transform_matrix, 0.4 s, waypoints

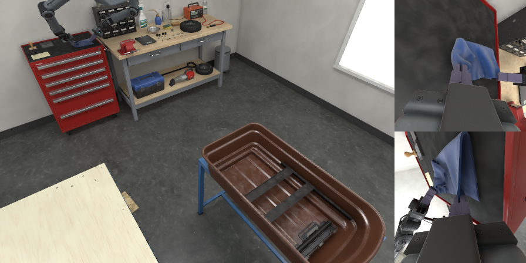R 482 -14 1009, 37 72 -59, -26 -53 -81, 3. L 552 151 1021, 43 -61 -67, -44 -79 44, 4. Base. Camera -1779 1496 2049, 40 -62 -68, -84 -55 0
right matrix: 0.892 -0.262 0.368 0.482 -0.451 -0.531 0.717 -0.014 0.007 -0.806 -0.592 1.009; gripper: 0.003
left matrix: 0.790 -0.438 0.429 0.552 -0.105 -0.786 -0.610 0.151 0.604 0.437 -0.666 1.021; gripper: 0.004
base: 0.000 0.000 0.000

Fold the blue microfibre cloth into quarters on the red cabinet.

right matrix: 0.886 -0.295 0.359 0.488 -0.464 -0.559 0.687 -0.024 -0.002 -0.775 -0.632 0.993
left matrix: 0.789 -0.439 0.430 0.552 -0.106 -0.786 -0.609 0.151 0.605 0.435 -0.667 1.021; gripper: 0.000
